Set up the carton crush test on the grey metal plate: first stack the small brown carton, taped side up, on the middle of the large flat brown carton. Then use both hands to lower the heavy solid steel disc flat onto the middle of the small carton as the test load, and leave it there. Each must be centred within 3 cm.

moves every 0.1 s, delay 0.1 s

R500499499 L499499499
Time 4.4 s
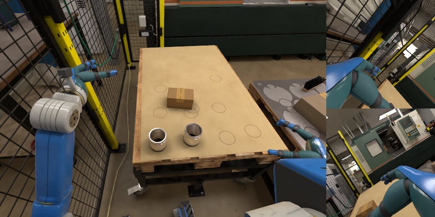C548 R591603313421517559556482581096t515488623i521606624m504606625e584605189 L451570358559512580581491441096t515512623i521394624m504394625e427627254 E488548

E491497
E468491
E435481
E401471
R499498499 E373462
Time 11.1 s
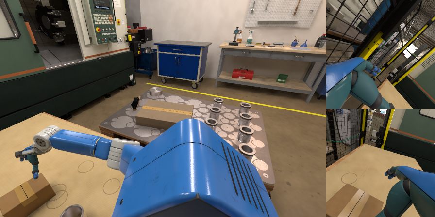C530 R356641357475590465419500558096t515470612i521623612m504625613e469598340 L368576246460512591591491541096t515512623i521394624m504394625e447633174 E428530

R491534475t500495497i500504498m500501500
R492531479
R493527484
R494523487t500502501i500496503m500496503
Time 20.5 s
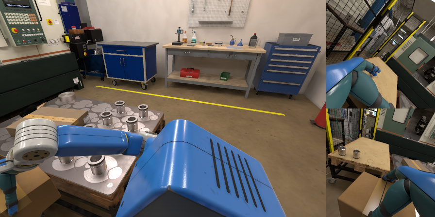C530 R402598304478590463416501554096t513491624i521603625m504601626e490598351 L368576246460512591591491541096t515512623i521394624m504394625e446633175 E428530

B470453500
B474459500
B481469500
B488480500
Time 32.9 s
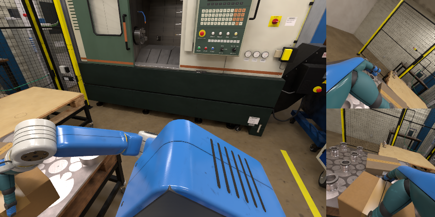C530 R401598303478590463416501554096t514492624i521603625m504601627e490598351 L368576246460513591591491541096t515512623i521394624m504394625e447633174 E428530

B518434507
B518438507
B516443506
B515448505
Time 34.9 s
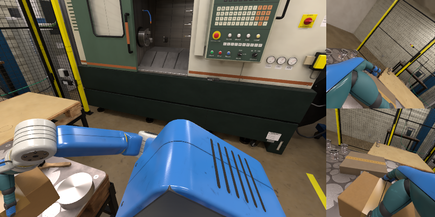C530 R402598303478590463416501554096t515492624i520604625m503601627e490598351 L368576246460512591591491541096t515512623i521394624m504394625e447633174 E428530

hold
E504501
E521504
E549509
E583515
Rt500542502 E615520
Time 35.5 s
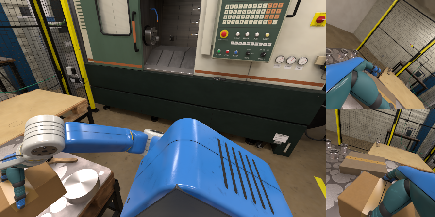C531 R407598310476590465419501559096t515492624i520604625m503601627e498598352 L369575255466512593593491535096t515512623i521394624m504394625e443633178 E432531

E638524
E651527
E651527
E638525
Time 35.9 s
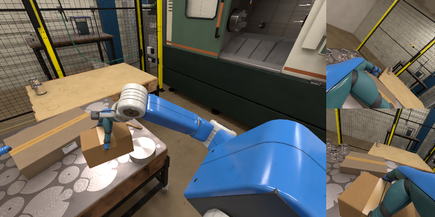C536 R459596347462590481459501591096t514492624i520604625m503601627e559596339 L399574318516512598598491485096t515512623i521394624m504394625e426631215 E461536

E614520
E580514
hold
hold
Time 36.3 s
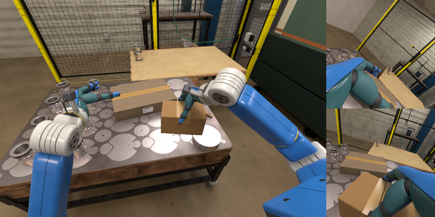C541 R518594355457590501506501600096t514492624i520604625m503601627e603594301 L452572356560512579580491441096t515512623i521394624m504394625e428629253 E489541

hold
hold
hold
hold
hold
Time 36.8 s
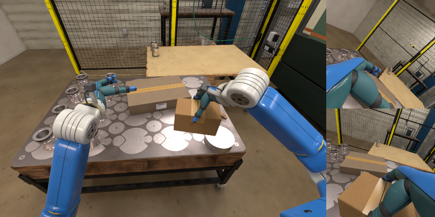C542 R532594353458590506517501599096t514492624i520604625m503601627e610594290 L466572361568512572573491433096t515512623i521394624m504394625e431629261 E495542

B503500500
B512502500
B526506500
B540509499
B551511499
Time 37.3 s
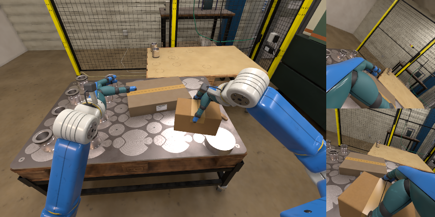C542 R532594353458590506517501599096t514492624i520604625m503601627e608594293 L466571362568512572573492432096t515512623i521394624m504394625e429629264 E495542

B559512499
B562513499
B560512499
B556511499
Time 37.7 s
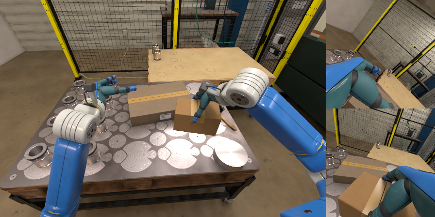C542 R532594353458590506517501599094t514493624i521602625m503601627e610594290 L466572361568513572573491433096t515512623i521394624m504394625e431629260 E495542

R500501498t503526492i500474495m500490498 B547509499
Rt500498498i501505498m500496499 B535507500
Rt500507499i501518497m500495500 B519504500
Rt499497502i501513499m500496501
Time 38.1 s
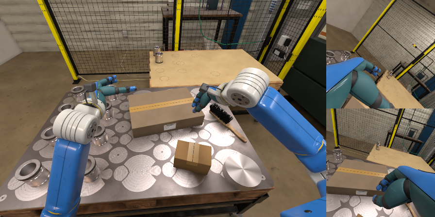C542 R532595352458591506517502599019t516539623i520570627m504576625e610594289 L466572361568513572573491433096t515512623i521394624m504394625e431629260 E495542

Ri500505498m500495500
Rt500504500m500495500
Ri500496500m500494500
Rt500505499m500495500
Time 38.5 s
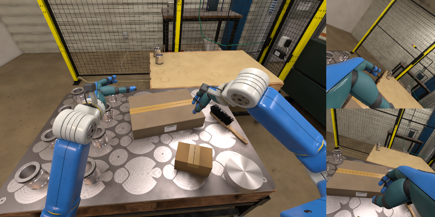C542 R532594353458590506517501599027t515538625i521587625m504571625e610594291 L466571361568512572573492432096t515512623i521394624m504394625e431629262 E495542

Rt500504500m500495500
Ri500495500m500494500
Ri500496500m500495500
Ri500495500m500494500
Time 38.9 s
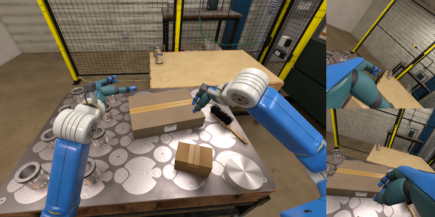C542 R532594353458591506517501599015t515543625i521581626m504565626e610594290 L466571361568512572573491432096t515512623i521394624m504394625e431629261 E495542

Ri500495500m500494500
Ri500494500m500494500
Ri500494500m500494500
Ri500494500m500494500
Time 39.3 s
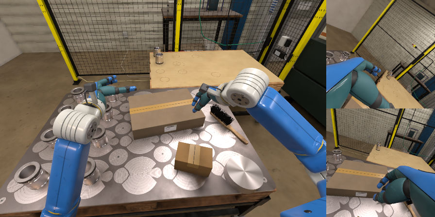C542 R532594353458591506517501599008t516543625i521575626m504557626e610594290 L466572361568512572573491432096t515512623i521394624m504394625e431629261 E495542

Ri500494500m500495500
R500500499i500494500 L499500499
R500505499i500493499e500507500 L499505499e500506500
R499513499i500493499e500515501 L500513499e500515501
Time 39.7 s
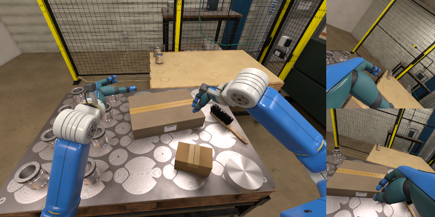C542 R532594353458590506517501599001t516543625i521568626m504552626e610594290 L466572361568512572573491432096t515512623i521394624m504394625e431629261 E495542

R499522499i500494499e499523500 L500522499e500523500
R499527500i500496500e500526498 L500527500e500526497
R500526499i500497500e500526498 L499527499e500525496
R500524499i500497500e500524499 L499524499e501524498
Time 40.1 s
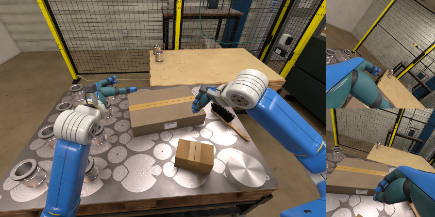C542 R532595353458591506517501599000t516543625i521560625m504551626e610594290 L466573361568512572573491433096t515512623i521394624m504394625e431629260 E495542

R499522499i500496500e500523500 L499522498e500523499
R499522499e500523500 L500522499e500523500
R499518499i500496500e499521502 L500518499e500521503
R500511499i500496500e499517504 L500512499e500518507
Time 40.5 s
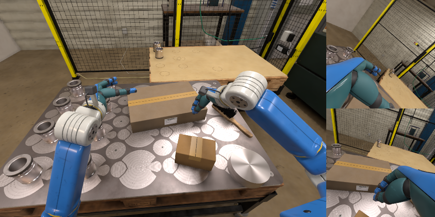C542 R532596353458591506517501599000t516543625i521556625m504551626e610595289 L466573361568512572573491432096t515512623i521394624m504394625e431629259 E495542

Ri500496500
Rt500504498i500496499m500498499
Rt501516493i499491496m500494497
Rt503527487i499484492m501491495
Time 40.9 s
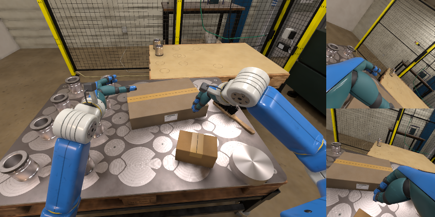C542 R532594353458590506517501599000t515543625i521554626m504551626e610594290 L466571361568512572573491432096t515512623i521394624m504394625e431629261 E495542

Rt506539476i498476486m501487492
Rt506536478i497477487m501489493
R501502497t503514494i497492495m499507500
R503505496t500468505i500526502m499542503
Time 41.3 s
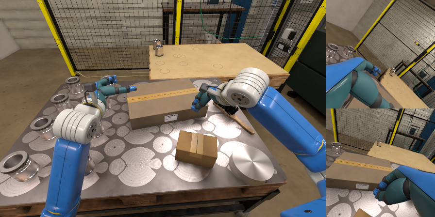C542 R532594353458591506517501599000t515549623i523552625m505548624e610594290 L466571361568512572573491433096t515512623i521394624m504394625e431629261 E495542

R505510493500501500500t501428494i501560493m499573491
R507514490t502423490i500567487m500562490
R508518488501501500500t499446484i498547485
R509519486501501500500i498521489m500514491
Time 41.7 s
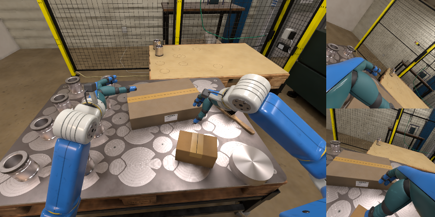C542 R534598351458590506518501598096t516491623i523604622m504611621e612596286 L466571361568512572573491432096t515512623i521394624m504394625e431629261 E495542

R508519486500502500500t499492494m500507495
R508517487
R508517487500501500500
R509518486501501500500
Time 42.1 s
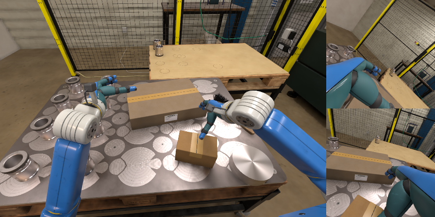C542 R537606346458590507519501598096t515468611i521625611m504625612e615599277 L466571361568512572573491432096t515512623i521394624m504394625e431629261 E495542

R509519486501502500500
R508519487
R505520489
R502522492500501500500
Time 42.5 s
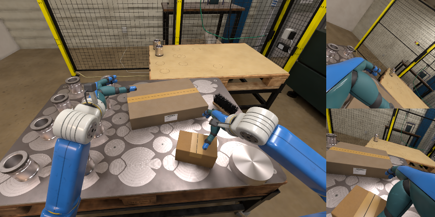C542 R541614341458590509521500598096t515468611i521625611m504625612e619602267 L466571361568512572573491432096t515512623i521394624m504394625e431629261 E495542

R496524495
R491526499
R488526502
R488524502
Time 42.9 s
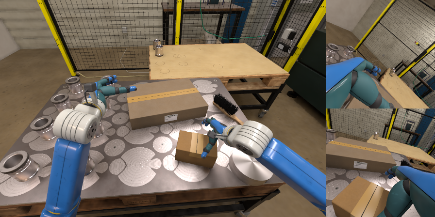C542 R540623339458590509522500598096t515468611i521625611m504625612e617606261 L466571361568512572573491432096t515512623i521394624m504394625e431629261 E495542

R490521502
R491518501t500502502i500496503m500496503
R493514501t500505504i500496504m500496504
R494510500i500496504m500496504
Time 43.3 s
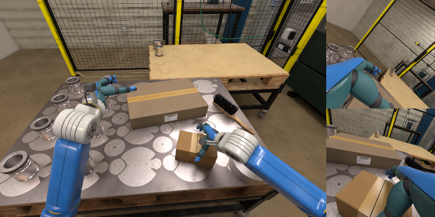C542 R536632340458590509522500598096t515468611i521625611m504625613e614611260 L466571361568512572573491433096t515512623i521394624m504394625e431629261 E495542

R497504500i500496503m500497503e499500502
Rt500502501
hold
Rt500501500i500496502m500497501
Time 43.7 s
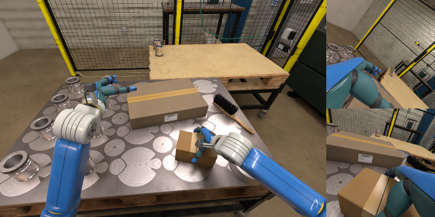C542 R535635340458590509522500598096t515473615i521619616m504620617e613612260 L466571361568512572573491433096t515512623i521394624m504394625e431629261 E495542

Rt500499499i500497502m500496502
Rt500503502i500496503m500495503
Rt500504503i500497503m500496504
Ri500496503m500496503
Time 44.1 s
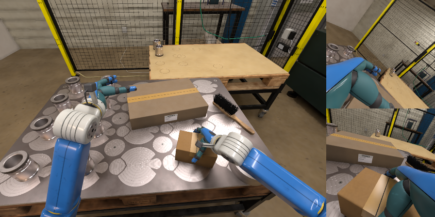C542 R535635340458590509522500598096t515475616i521616618m504616620e613611260 L466571361568512572573491432096t515512623i521394624m504394625e431629261 E495542

Rt500504502i500494503m500495503
Rt500504502i500493504m500494503
Ri500499501m500495503
Rt500503502m500495502
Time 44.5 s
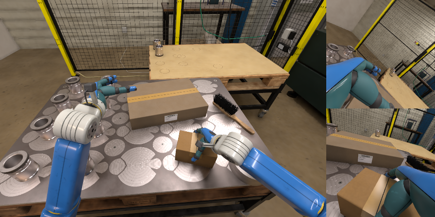C542 R535635341458590509522500597096t515480618i521612621m504611623e613611261 L466571361568512572573491432096t515512623i521394624m504394625e431629261 E495542

Rm500495501
Rt500500499i500500499m500495500
Rt500500499m500494500
Rm500494500
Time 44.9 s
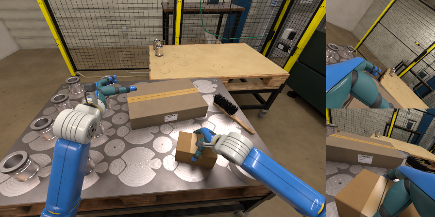C542 R535635341458590510522500598096t515481619i521611622m504604625e613611261 L466571361568512572573491432096t515512623i521394624m504394625e431629261 E495542

Rt500499500m500494501
Rt500498500m500494501
Rt500501500i500497501m500499500
Rt500518505i499484505m500494500
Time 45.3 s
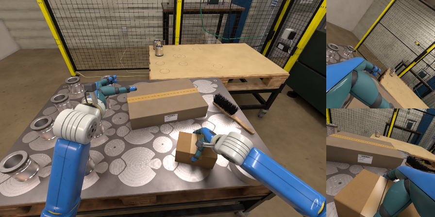C542 R535635341458590510522500597096t515479618i521610623m504598626e613611261 L466571361568512572573491433096t515512623i521394624m504394625e431629261 E495542

R499498498t501534507i499475506m500489500
R500494498t501542505i499471505m500485499
R499489498t501538504i499472504m500486499
R499481501m500486499
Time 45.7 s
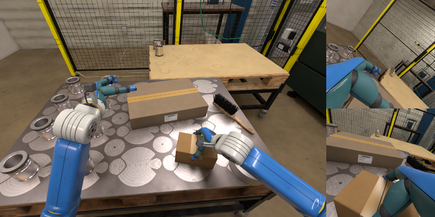C542 R535634340458590509522500598096t515486621i522604625m504595626e613611261 L466571361568512572573491432096t515512623i521394624m504394625e431629261 E495542

R498472503
R498464507
R496458512500498499500
R493456517500496499500
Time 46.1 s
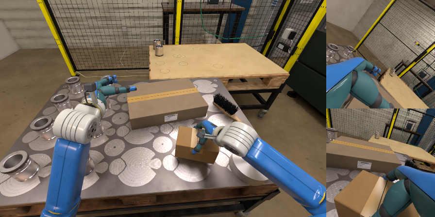C542 R534626342458590509522500597096t515488621i522604625m504595626e613609266 L466571361568512572573491433096t515512623i521394624m504394625e431629261 E495542

R490458521500495500500
R489460524500494500500
R489461526500493500500
R491467524500493500500
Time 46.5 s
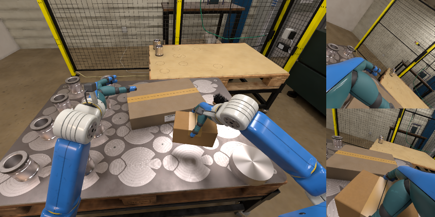C542 R531609351458590506515501599096t515488622i522605624m504596626e610604280 L466571361568512572573491433096t515512623i521394624m504394625e431629261 E495542

R494476517500495500500
R497485509501497500500t500533502m500483499
R498492503
hold
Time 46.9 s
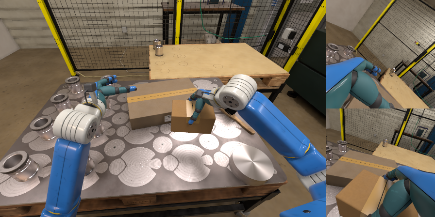C542 R528601357457590503508501600096t515489623i522607624m504598626e607599289 L466572361568512572573491433096t515512623i521394624m504394625e431629261 E495542

hold
hold
R497497506500499500500 L499501496500502502500
R493496516t499531501m501481499 L499505493500504504500
R487495531500497499500 L498511489499507507500
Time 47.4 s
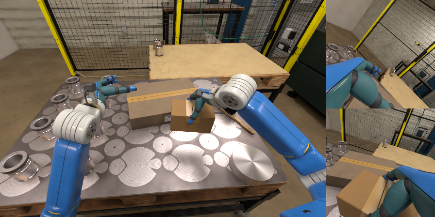C542 R528601358457590503508500600096t515489623i522607624m504598626e606599290 L466572361568513572573492432096t515512623i521394624m504394625e430629261 E495542

R481493542500496499500 L498517485499510510500
R478492550500495500500 L498522482498512513500
R477493552500496500500 L498523481498513513500
R477493553501496500500 L499522481498514513500
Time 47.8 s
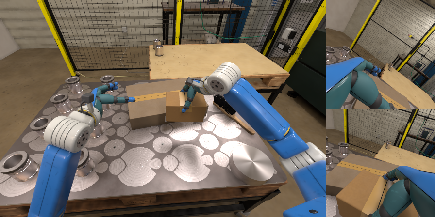C542 R521600374457590500503501600095t515492623i522607624m504598626e597595300 L466579356574524563565500424096t515512623i521394624m504394625e420628254 E495542

R476492554501495500500 L499522481498514514500
R476492554501495500500 L499522482498514514500e462483484
R476492554501496500500 L499522482498514513500e463481485
R478495552501496500500 L500522482499514513500e466480486
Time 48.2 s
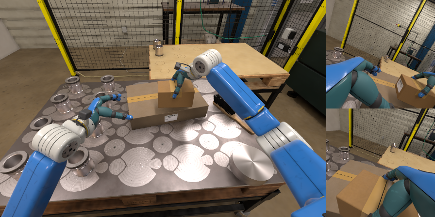C542 R512599395457590497496502600096t515491623i522607624m504598626e583587312 L466589348578540548549508413096t515512623i521394624m504394625e406624247 E495542

R480499548501497500500t500528501i498469505 L500522481499513513500e469479488
R485507540502498500500 L501522480498513514500e472478490
R488514532502499500500 L501522480498513514500e474478492
R493521523 L502521481498513513500
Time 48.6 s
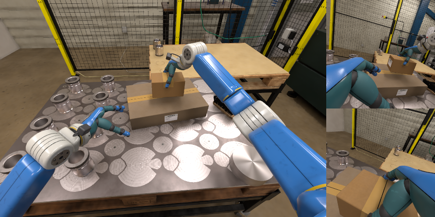C542 R504600414458590495491502600096t515490623i522607624m504598626e565576321 L467599341577555533531513406096t515512623i521394624m504394625e394616241 E495542

R495522516 L502519484498512512500
R498520510 L502514487499510509500
R499514505 L502508491499507507500
R500510500t499527501i498468505m501480499 L501503494
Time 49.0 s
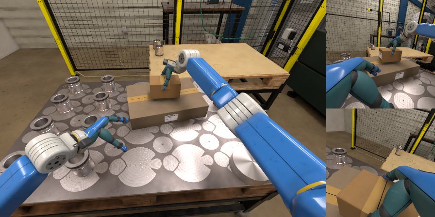C542 R502609422458590495491501600096t515490623i522607624m504598626e555572322 L467607334571567519513514402096t515512623i521394624m504394625e386608239 E495542

R500506498t499521502i498476505m501485500
Rt500507501i499492502m500495500
R501501498t500499500i500501500m500501500
R501501499t500497500i500503499m500503500
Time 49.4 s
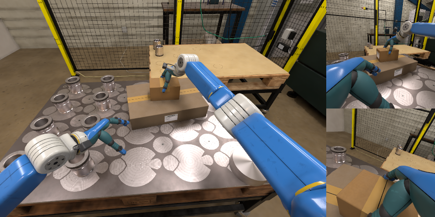C542 R501613422457590496491500600096t515490623i522608623m504599626e553573322 L467609333570570517510514401096t515512623i521394624m504394625e385607240 E495542

Rt500496499i500504498m500504500
Rt500490495i499514489m500518492
Rt500481487i499522481m500526484
Rt499479483i499518484m500520487
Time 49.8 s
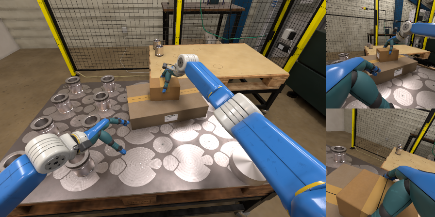C542 R501613423458590496491501600096t516482621i522614621m504607625e553572323 L467609333570570517510514401096t515512623i521394624m504394625e385607240 E495542

Rt497490492i500506494
Rt500499497i500497503
Rt501503502
hold
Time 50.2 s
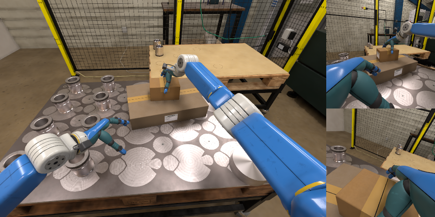C542 R501613423458591496491501600096t514465608i521629608m504626612e553573323 L467609333570570517510514401096t515512623i521394624m504394625e385607240 E495542

Rt500501501
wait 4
R502498498 L501498499
L502497498
hold
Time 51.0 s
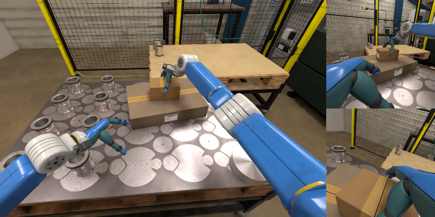C542 R501613422458591496491501600096t515467610i521626610m504627612e553573322 L467609333570570517510514401096t515512623i521394624m504394625e385607240 E495542

hold
hold
R503492499t500502501i500498501m500499500
R506483499t500508505i500493503m500496501
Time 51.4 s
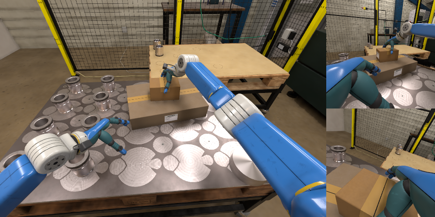C542 R502613422458591496491501600096t515467610i521626610m504627612e553573322 L468608333570570517510514401096t515512623i521394624m504394625e385607240 E495542

R511471499t500503502i500498501m500499500
R514464497t500508505i500494503m500497502
R517462489501500502500t501516508i500490505m500494503
R517467477501499504500t501521509i500486506m500492503
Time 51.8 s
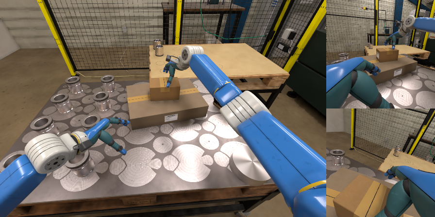C542 R506603422458590496491500600096t515474615i521620613m504623613e557571323 L468608333570570517510514401096t515512623i521394624m504394625e385607240 E495542

R517477461502499506500t500495497i500505498m500502500e551528486
R516483450502499507500t499484492
R515489442502499507500
R514491440502499508500i500504498
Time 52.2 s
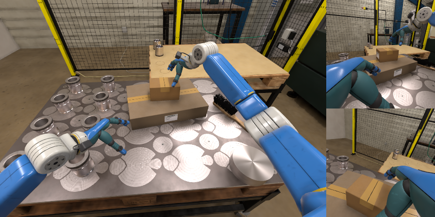C542 R511595410452588498491497600096t514478617i521620614m504622614e576580318 L468608333570570517510514401096t515512623i521394624m504394625e385607240 E495542

R512497440502499508500
R510504441501499508500
R507511441501499507500
R504515442501499507500
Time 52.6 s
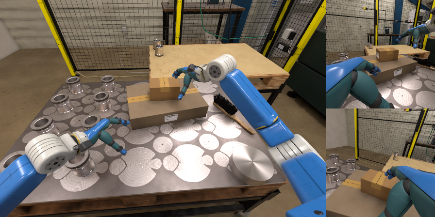C542 R516594384443582501491492599096t515469612i521624612m504624614e592594305 L467608333570570517510514401096t515512623i521394624m504394625e385607240 E495542

R503517442501499507500
R504518442501498507500
R504519443501498507500
R503520444501499507500
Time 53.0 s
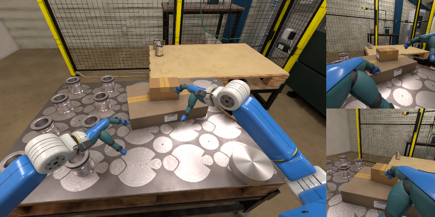C542 R517600365437577503491489599096t515469612i521624612m504624614e602606287 L468608333570570517510514401096t515512623i521394624m504394625e385607240 E495542

R502520446500499507500
R502519449500499506500
R502514461501499504500
R501509473501499503500
